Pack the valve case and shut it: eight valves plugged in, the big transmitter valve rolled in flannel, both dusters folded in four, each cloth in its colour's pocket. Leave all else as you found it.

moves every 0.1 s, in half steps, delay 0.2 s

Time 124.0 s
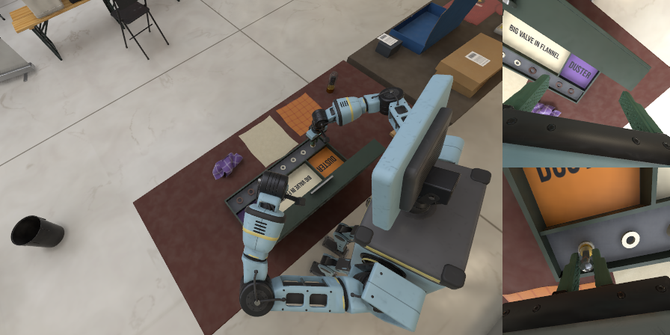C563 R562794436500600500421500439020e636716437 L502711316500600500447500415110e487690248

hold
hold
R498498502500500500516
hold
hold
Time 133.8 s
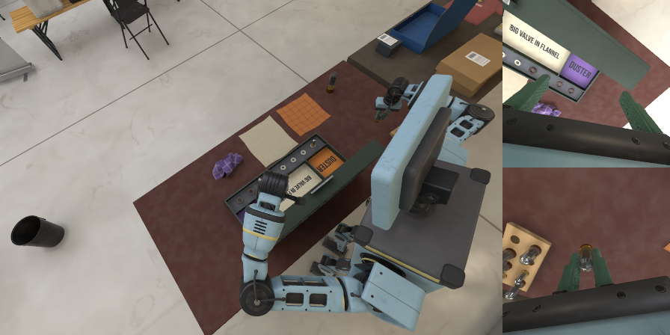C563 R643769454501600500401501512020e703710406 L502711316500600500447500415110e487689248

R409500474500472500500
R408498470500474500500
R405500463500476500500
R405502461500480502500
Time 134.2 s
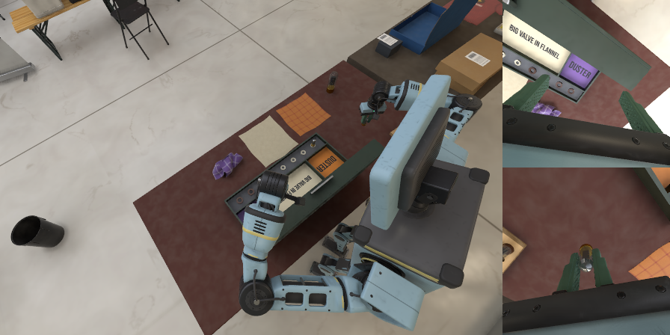C563 R626769449501600500400501492020e696707414 L502711316500600500447500415110e486690249

R406502459500480502500
R408502459500480502500
R408500458500480500500
R408502458500480500500e411476543
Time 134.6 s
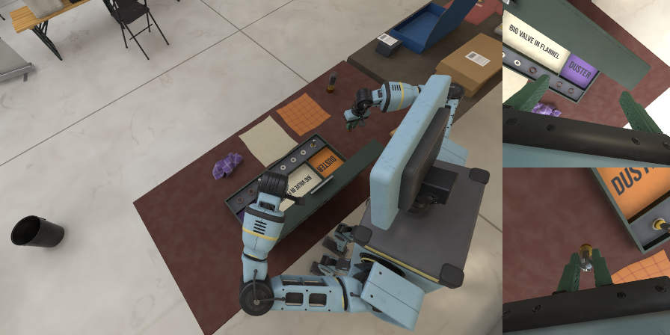C563 R605769441500600500403500476020e682703426 L502711316500600500447500415110e486690249

R406502457500482500500e404474538
R406502459500482502500e399474531
R406506459498480502500
R405506465500478500500
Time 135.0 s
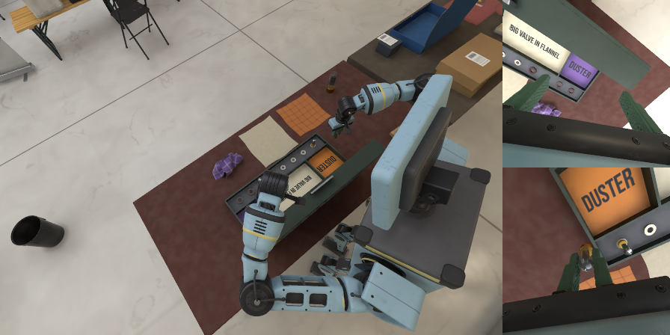C563 R585770431501600500407501462020e662698435 L502710316500600500447500415110e487689249

R406508469500476500500
R406516480500478502500
R406526490500482502500
R418548502500486500500
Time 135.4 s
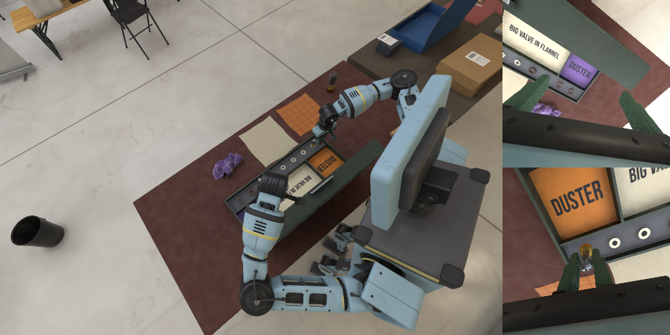C563 R564772424501600500415501447020e639694439 L502711316500600500447500415110e487690249

R433564511500490500500
R462566510e453526490
R487558506502498502500e477520494
R502542502
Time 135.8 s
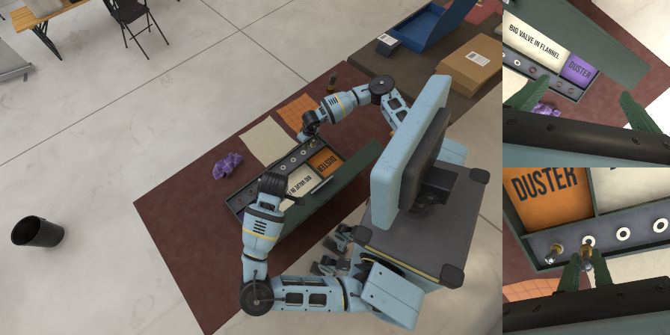C563 R547785424501600500421501439020e617700437 L502711316500600500447500415110e487690249

R504530501
R500512500
hold
hold
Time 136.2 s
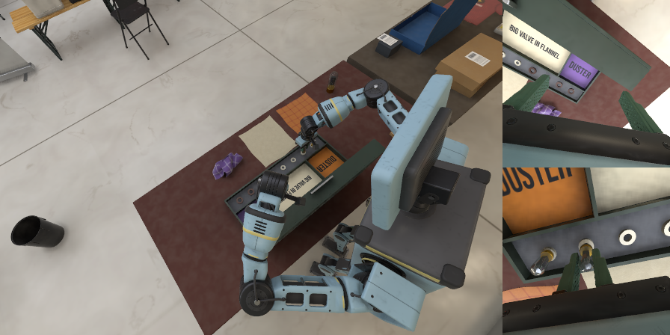C563 R547791424500600500421500439020e616702436 L502711316500600500447500415110e487690249

R502504502
R502506502
R500508500
R500508500
R500508500
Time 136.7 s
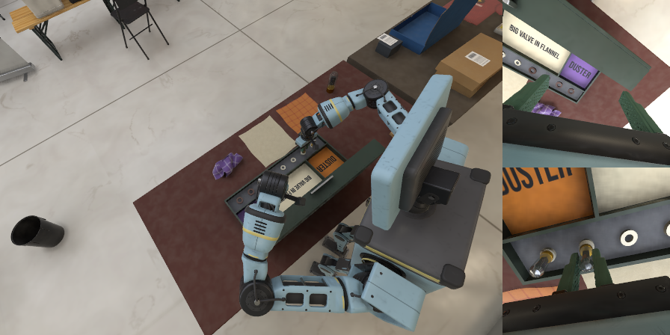C563 R548792425500600500421500439020e616703436 L502711316500600500447500415110e487690248

R500508500
R500508500
R500508500
R500508500
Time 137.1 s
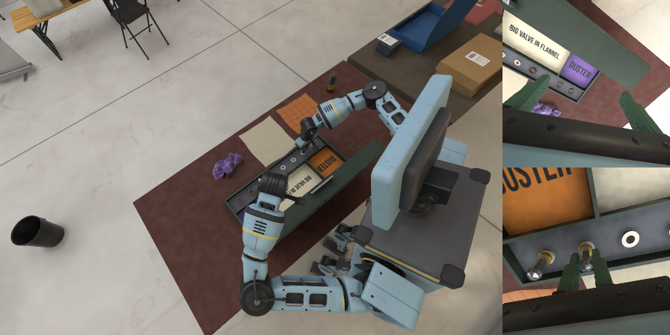C563 R547794425500600500421500439020e615704436 L502711316500600500447500415110e487690248

R500510500
hold
hold
hold
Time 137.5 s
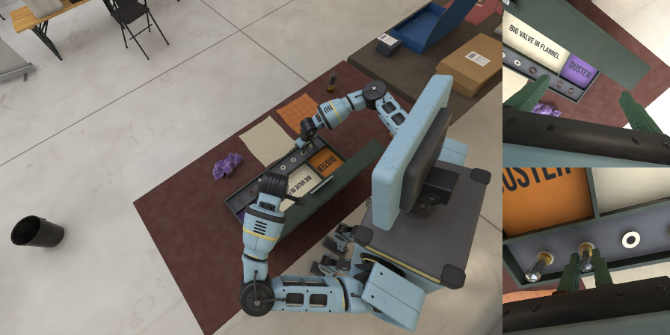C563 R547794425500600500421500439020e615704436 L502711316500600500447500415110e487689248

hold
R502508500
R502504500
R500500500
R500498500
R500496500
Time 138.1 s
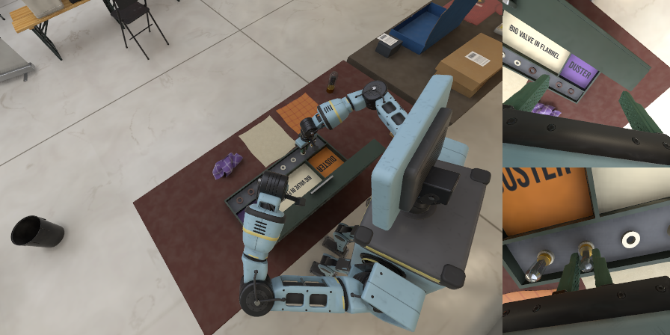C563 R547794425500600500421500439020e615704436 L502711316500600500447500415110e487690248

hold
hold
R500496500500500500516
hold
hold
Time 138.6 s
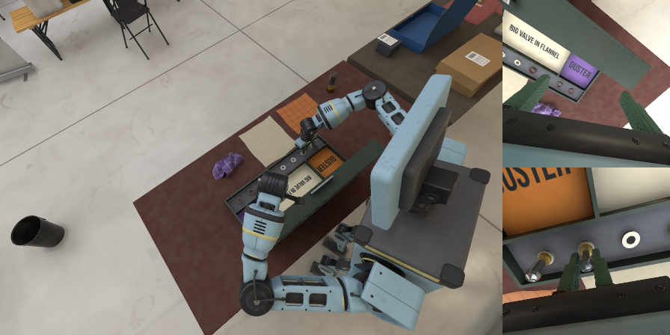C563 R547794425500600500421500439022e615704436 L502711316500600500447500415110e487689248

hold
hold
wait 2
R500480500
R502456500
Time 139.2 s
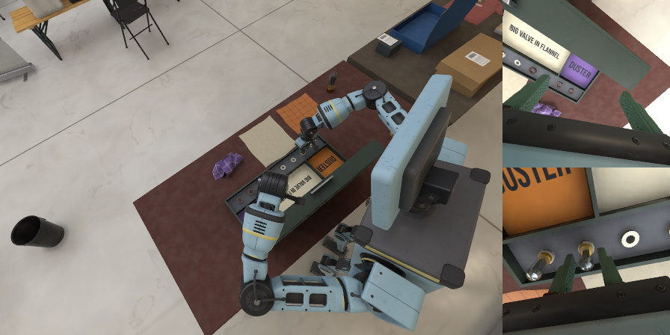C563 R547794425500600500421500439036e615704436 L502711316500600500447500415110e487690248

R512432500
R529422497
R558434496
R584456496e588476509
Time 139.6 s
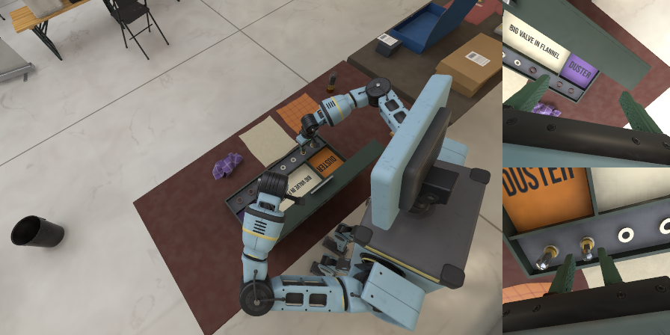C563 R548785425500600500421500439036e618700437 L502711316500600500447500415110e487690248

R598480507498510498500
R600490518498518500500
R601498526500522498500
R596496531500524498500
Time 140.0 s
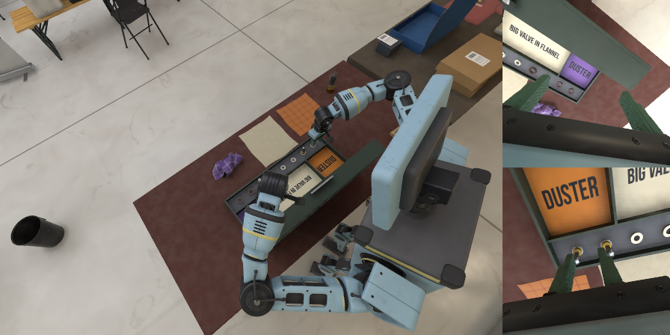C563 R564774425500600500419500441036e636695439 L502710316500600500447500415110e487689248

R593496537500526500500
R592498541500526500500
R594498543500524500500
R594500543500524498500
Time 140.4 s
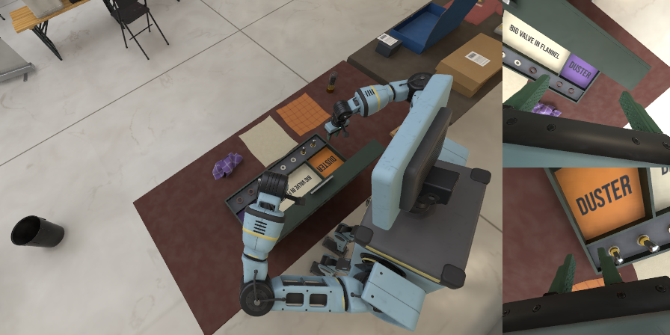C563 R588773432500600500409500459036e665699434 L502711316500600500447500415110e487689248

R592500542500524498500
R592500542500524498500e578522449
R594500541500524500500e576524446
R595500537500524500500e567524445
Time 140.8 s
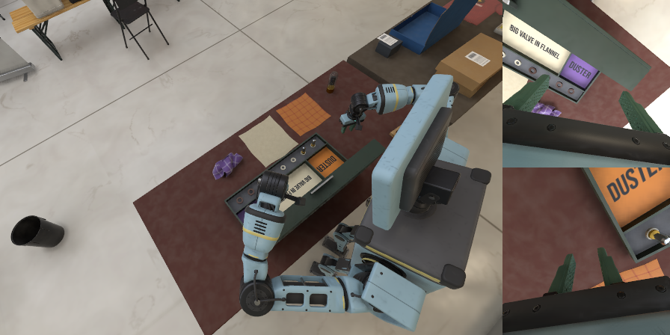C563 R606773441500600500404500474036e680702427 L502711316500600500447500415110e487689248

R595498535500526500500e558522445
R596502531500526498500
R596500531500528498500
R598500531500532498500
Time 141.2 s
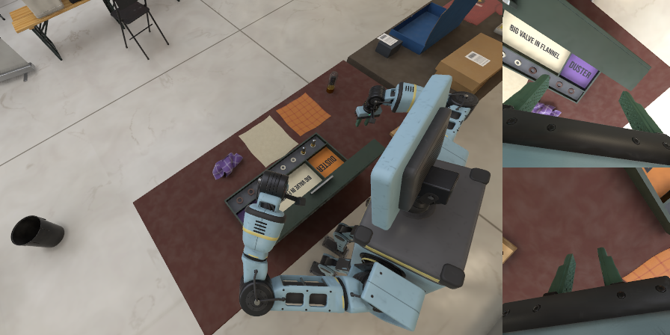C563 R626773449500600500400500492036e695707415 L502711316500600500447500415110e487690249

R598500531500532500500e537512450
R598502529500532500500e530514455
R597502527500532500500e525508460
R597504525500532498500e520508465
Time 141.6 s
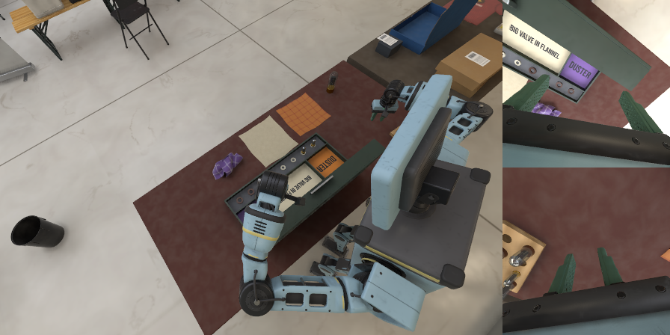C563 R648773456500600500401500515036e704709404 L502711316500600500447500415110e487690248

R597504525500532498500e518506469
R597506523500532500500e515502472
R598506521500532500500e512502476
R598508519500534498500e510504479
